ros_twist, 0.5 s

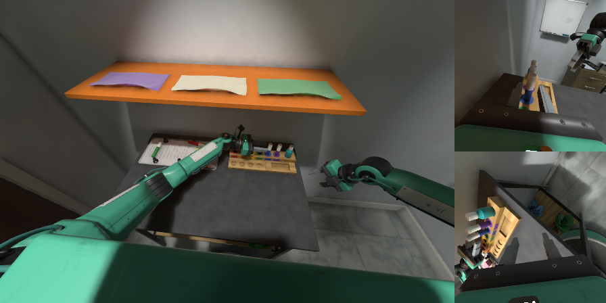R 514 -342 94, 35 35 -87, -62 -61 -50, 50. L 680 -131 96, 8 -98 -17, -100 -8 0, 33. Base. Head 6 49. Camera 133 5 668, 65 7 -75, 10 -100 0

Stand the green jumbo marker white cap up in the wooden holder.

right_twist: {linear: {x: 0.000, y: 0.000, z: 0.000}, angular: {x: 0.00, y: 0.00, z: 0.00}}
right_gripper: {position: 0.050}
left_twist: {linear: {x: 0.007, y: 0.141, z: 0.008}, angular: {x: 0.25, y: 0.12, z: 0.24}}
left_gripper: {position: 0.036}
cmd_vel: {linear: {x: 0.000, y: 0.000}, angular: {z: 0.000}}
head: {pan: 0.00, tilt: 0.00}
